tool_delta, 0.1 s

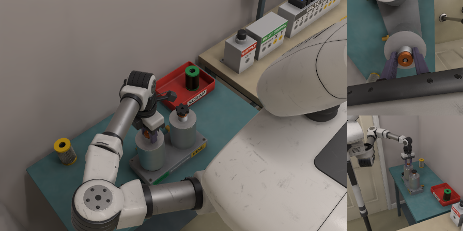R -112 900 651, 0 100 0, 65 0 -76, 32. Base. Camera 1091, -3 78 63, 100 4 0

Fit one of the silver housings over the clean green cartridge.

R500500501500500500468
